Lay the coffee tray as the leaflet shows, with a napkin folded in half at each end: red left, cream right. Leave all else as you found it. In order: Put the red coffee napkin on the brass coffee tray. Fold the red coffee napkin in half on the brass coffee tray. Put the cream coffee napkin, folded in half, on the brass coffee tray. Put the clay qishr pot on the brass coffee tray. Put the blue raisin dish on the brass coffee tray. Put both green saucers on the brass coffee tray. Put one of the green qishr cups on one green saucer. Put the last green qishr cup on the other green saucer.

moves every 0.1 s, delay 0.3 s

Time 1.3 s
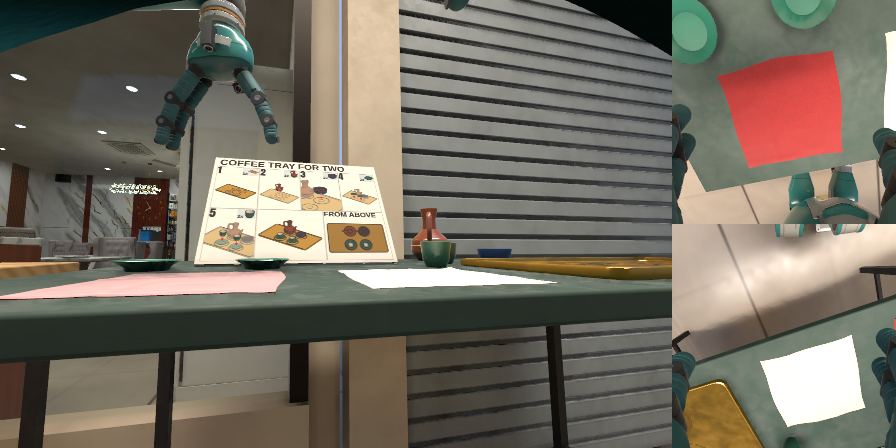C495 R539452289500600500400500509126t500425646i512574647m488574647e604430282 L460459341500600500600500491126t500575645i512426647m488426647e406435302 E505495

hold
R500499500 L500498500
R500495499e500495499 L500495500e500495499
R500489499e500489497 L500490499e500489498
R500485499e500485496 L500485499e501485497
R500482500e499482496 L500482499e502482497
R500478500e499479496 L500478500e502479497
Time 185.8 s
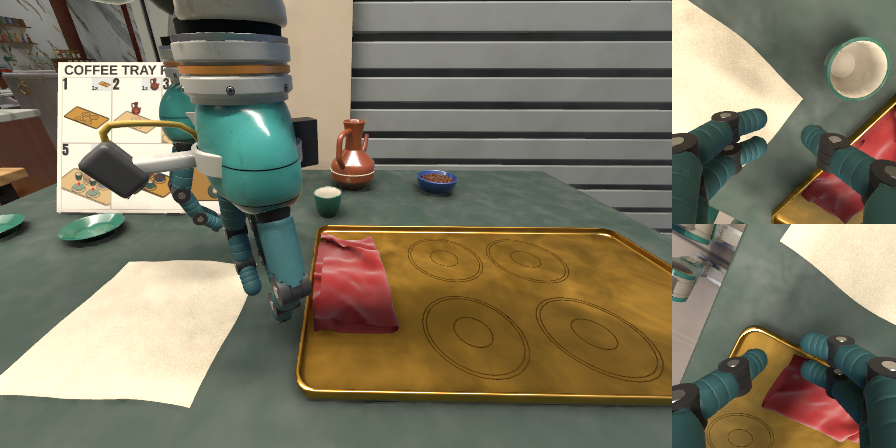C530 R485539293500600500446500584023t500479645i512520647m488520647e557457288 L466539329500600500583500556024t500521645i512480646m488480646e408472282 E500530

R468508493500492501500 L499509500
R477506495500494500500 L499506500
R486505496500497500500 L499505499
R493502498
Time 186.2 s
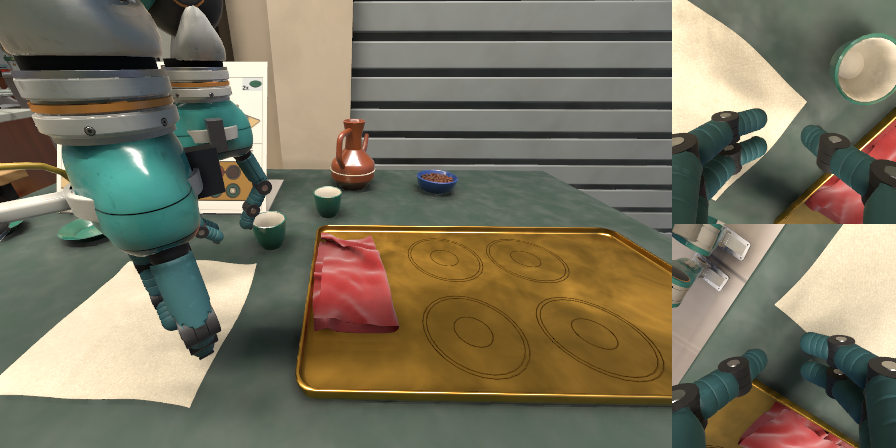C530 R469543288500600500435500576023t500479645i512520647m488520647e542460287 L466543328500600500584500555024t500521645i512480646m488480646e408474282 E500530

hold
hold
hold
R500504502 L500504500
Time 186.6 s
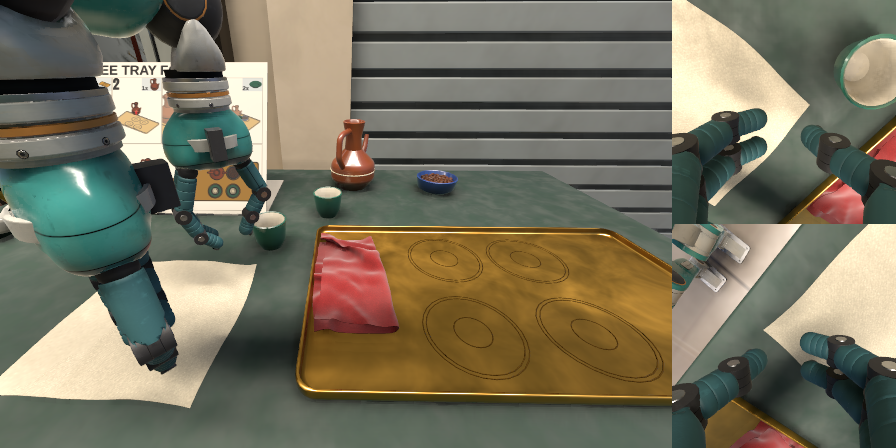C530 R464544287500600500432500573023t500479645i512520647m488520647e534462285 L465545328500600500584500555024t500521645i512480646m488480646e408475282 E500530

R500509503 L500508500
R499514503500499501500 L500514500
R498518504 L499518500
R498519503 L498520499
R499517501 L499518500
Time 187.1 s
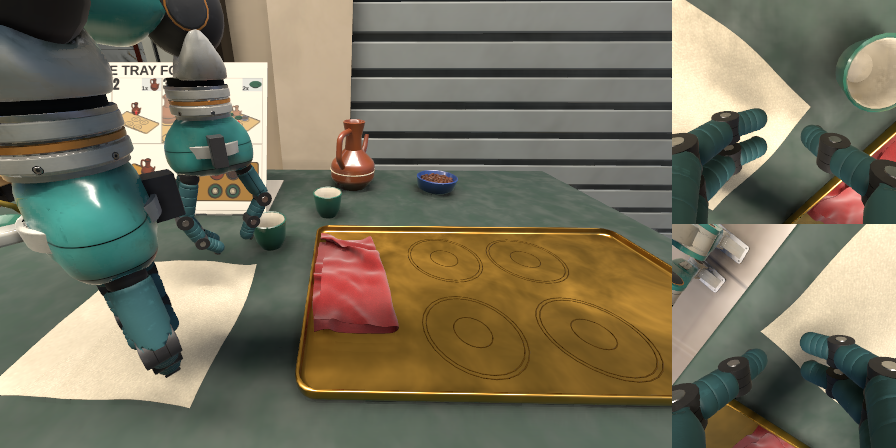C530 R464547287500600500432500573023t500479645i512520647m488520647e534464285 L465547328500600500584500555024t500521645i512480646m488480646e408476281 E500530

R500515501 L499515500
R500513500 L499513499
R500509500 L500509499
R501507500 L500507500
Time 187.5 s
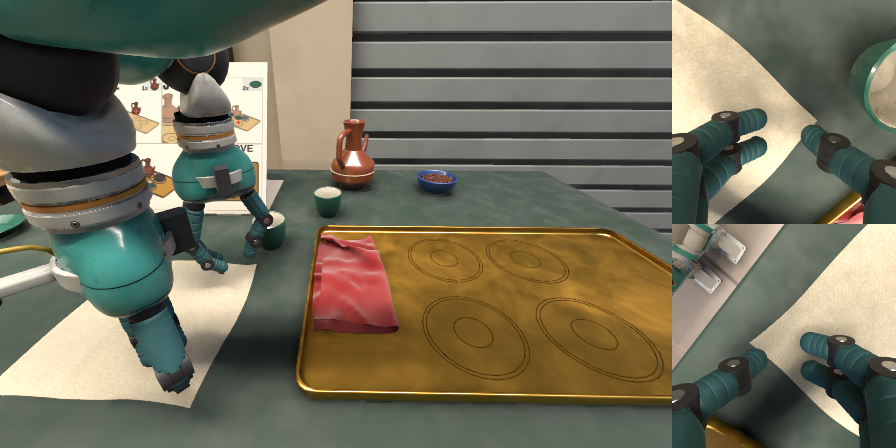C530 R463555288500600500431500573023t500479645i512520647m488520647e533469284 L465555328500600500584500555024t500521645i512480646m488480646e409480281 E500530

R501505500 L500505500
R500503499
L500502500
Lt500500501
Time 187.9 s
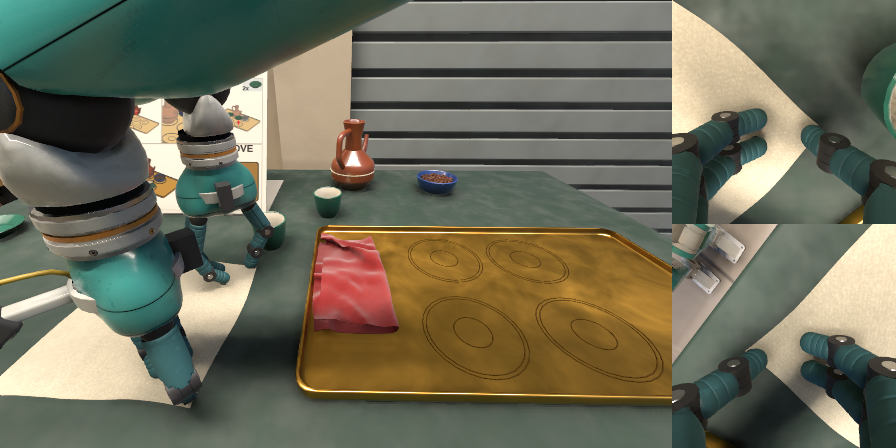C530 R463559289499600500431500573023t500479645i512520647m488520646e533472284 L465559328500600500584500555024t500521645i512480646m488480646e409482281 E500530

hold
Lt500499500i500501500m500501500
Ri500501500 Lt500495498i500504499m500504499
R500503500501500501500 L500502500499499501500
R500503499502500502500i500499500 L500502500498499502500i500504499m500505499
R500503500t500504499i500497499m500497499e499497501 Lt500494498i500505499m500507499
R499503501t500508498i500493498m500494498 L499501499t500493498i500505499m500507498
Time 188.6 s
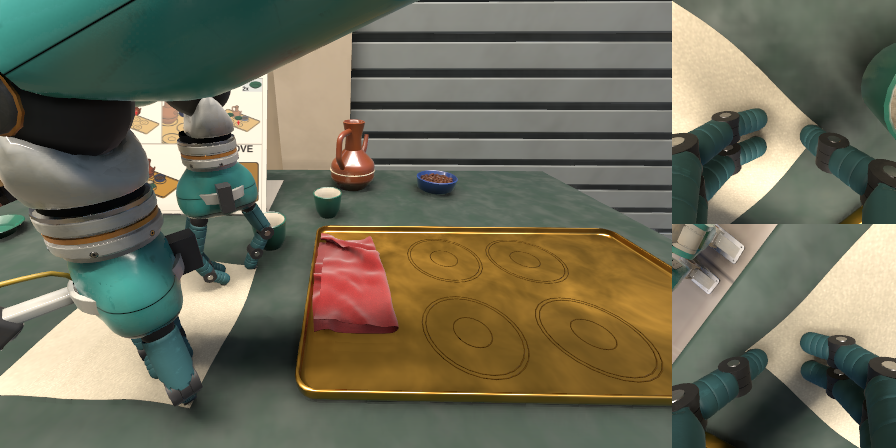C530 R463559289499600500431499573023t500479645i512520646m488520646e533473284 L465559328500600500584500555023t500520645i512480646m488480646e409483281 E500530

R498503502t500510497i500492498m500492498 Lt500493498
L499501499t500495499i500504499m500505499
R498503502t500508498i500496499m500495499 L499500499t500496499i500504499
R498501502t500506499i500496499m500496499 L499500499m500503500
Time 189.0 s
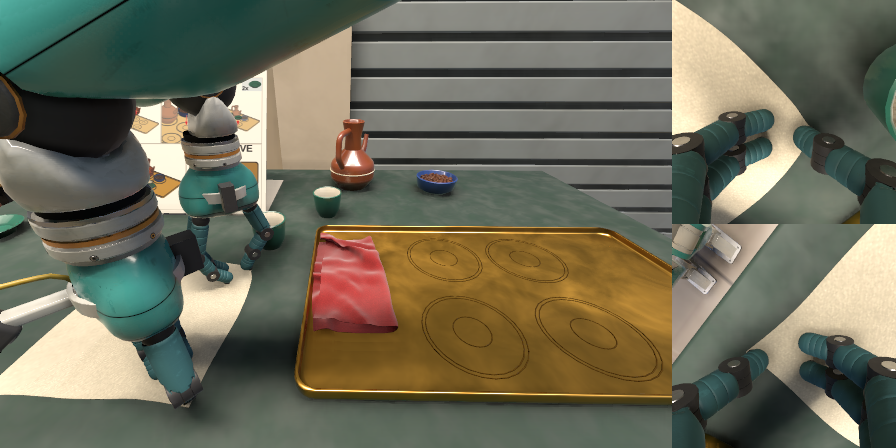C530 R463559288498600501431498573020t500480644i512517646m488518646e533471285 L464559327498600498583502556011t500514643i512486645m488485645e410483282 E500530

Lt500497500i500504500m500503500
R499501501t500504500i500497500m500497500 L499500500t500500501i500501500m500501500
Ri500497500m500497500 L498500499t500506504i500497503m500497503
R499500501t500503500i500497500m500497500 L498500499t500505503i500497502m500497502
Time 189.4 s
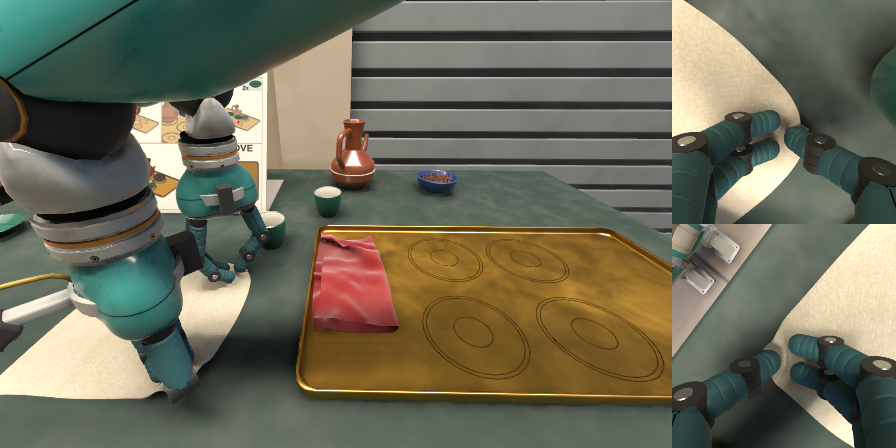C530 R463559289498600502431497572004t500490642i512511644m488511644e533472284 L464559327498600498583502556002t500508641i512490644m488490644e410483281 E500530

Rt500503499i500497499m500497499 Lt500503503i500498502m500498502
R499501501t500503499i500497499m500497499 L499501499t500500501i500501500m500501500
R499500502t500503499m500497500 Lt500496499i500504499m500504499
R498500502i500497500 L499502499t500491496i500508497m500508497
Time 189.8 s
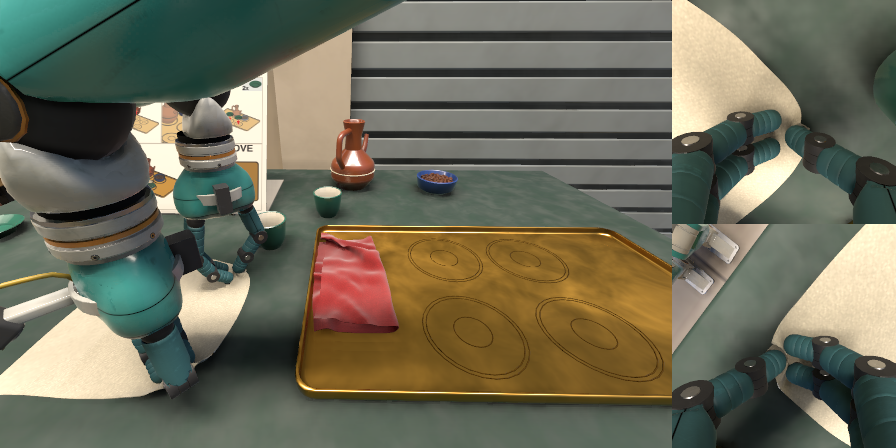C530 R462559290498600502431497573000t500493642i512508644m488508644e532472284 L464559327498600499583502556004t500510644i512489646m488490646e409482281 E500530

L498502499
R499501501t500503499m500497499 Lt500501502i500500501m500500501
Rt500504499i500497499 L499500500t500502503i500500502m500500502
Ri500497499m500497499 Li500500502
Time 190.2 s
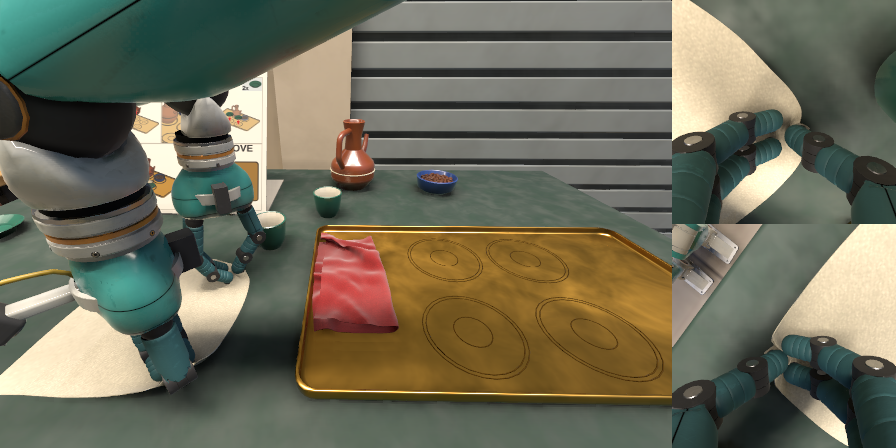C530 R462559290498600502431497573000t500494642i512507644m488506644e532472284 L463559326498600498583502556000t500508643i512492645m488492645e409482281 E500530

Lt500499502i500502501m500502501
Rt500505498 Lt500498502i500503501m500503501
Ri500496499m500496499 Lt500497501i500504500m500504500
R500500500 L499501500t500497501i500505500m500505500
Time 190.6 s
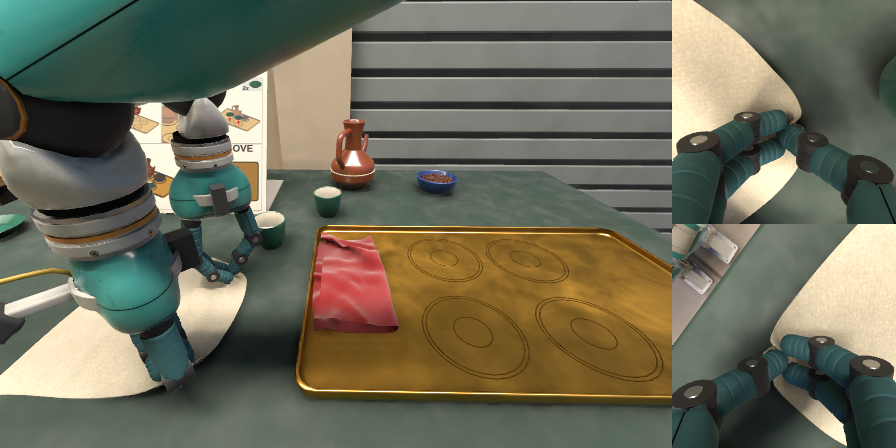C530 R462559290498600502431497573000t500494643i512506644m488506644e532472284 L463559326498600499583502556000t500505644i512494646m488494646e408482281 E500530

R500498500 L499500499t500497498i500504498m500504498
R499495501 L499497499t500492496i500507497m500507497
R499491501 L499493500t500487493i500510495m500510495
R500488500 L500487500
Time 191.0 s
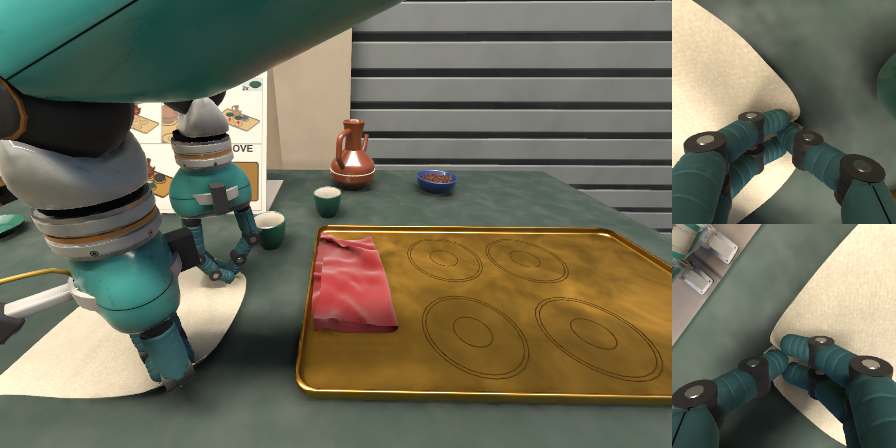C530 R462559290498600502431497573000t500494643i512506645m488506645e532472284 L463559326498600499583502556000t500504646i512496647m488496647e408482281 E500530

R499485500 L499485500
R497484500 L498484500t500489495
R497485500 L497484500
R499489500 L498488500
